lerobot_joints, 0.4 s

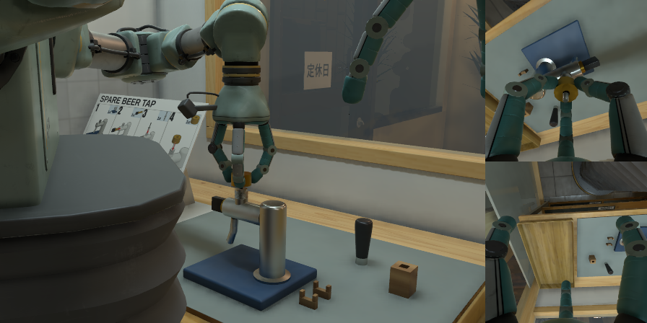R joints 112 34 -84 109 -111 126 124, 421 -138 351, 0 0 -100, 0 100 0, 142, tips 0 -82 147, 71 41 147, -71 41 147. L joints 77 61 -70 131 -133 125 152, 368 280 182, 0 0 -100, -61 80 0, 27, tips 0 21 145, 19 -10 144, -18 -11 145. Torso joints 380. Base. Camera 137 -469 379, 29 93 -21, 96 -30 1
{"right_j1.pos": 111.5, "right_j2.pos": 34.3, "right_j3.pos": -83.7, "right_j4.pos": 109.4, "right_j5.pos": -111.1, "right_j6.pos": 125.9, "right_j7.pos": 124.2, "right_grip.pos": 100, "right_thumb_x.pos": 0.0, "right_thumb_y.pos": -81.8, "right_thumb_z.pos": 146.7, "right_index_x.pos": 70.7, "right_index_y.pos": 40.7, "right_index_z.pos": 146.7, "right_middle_x.pos": -70.8, "right_middle_y.pos": 40.7, "right_middle_z.pos": 146.7, "left_j1.pos": 76.8, "left_j2.pos": 61.4, "left_j3.pos": -69.9, "left_j4.pos": 131.2, "left_j5.pos": -133.2, "left_j6.pos": 124.8, "left_j7.pos": 152.4, "left_grip.pos": 19, "left_thumb_x.pos": 0.0, "left_thumb_y.pos": 21.2, "left_thumb_z.pos": 145.1, "left_index_x.pos": 18.8, "left_index_y.pos": -10.4, "left_index_z.pos": 144.3, "left_middle_x.pos": -18.5, "left_middle_y.pos": -10.6, "left_middle_z.pos": 144.6, "t1.pos": 380.1, "forward.pos": 0.0, "left.pos": 0.0, "turn_left.pos": 0.0}

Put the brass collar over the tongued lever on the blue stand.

{"right_j1.pos": 111.5, "right_j2.pos": 34.3, "right_j3.pos": -83.7, "right_j4.pos": 109.4, "right_j5.pos": -111.1, "right_j6.pos": 125.9, "right_j7.pos": 124.1, "right_grip.pos": 100, "right_thumb_x.pos": 0.0, "right_thumb_y.pos": -81.8, "right_thumb_z.pos": 146.7, "right_index_x.pos": 70.7, "right_index_y.pos": 40.7, "right_index_z.pos": 146.8, "right_middle_x.pos": -70.7, "right_middle_y.pos": 40.7, "right_middle_z.pos": 146.8, "left_j1.pos": 74.4, "left_j2.pos": 61.5, "left_j3.pos": -71.1, "left_j4.pos": 131.3, "left_j5.pos": -134.3, "left_j6.pos": 122.1, "left_j7.pos": 150.4, "left_grip.pos": 8, "left_thumb_x.pos": 0.0, "left_thumb_y.pos": 5.9, "left_thumb_z.pos": 137.9, "left_index_x.pos": -0.4, "left_index_y.pos": 0.5, "left_index_z.pos": 133.6, "left_middle_x.pos": 0.9, "left_middle_y.pos": 0.2, "left_middle_z.pos": 133.9, "t1.pos": 379.9, "forward.pos": -0.1, "left.pos": -0.2, "turn_left.pos": 0.0}
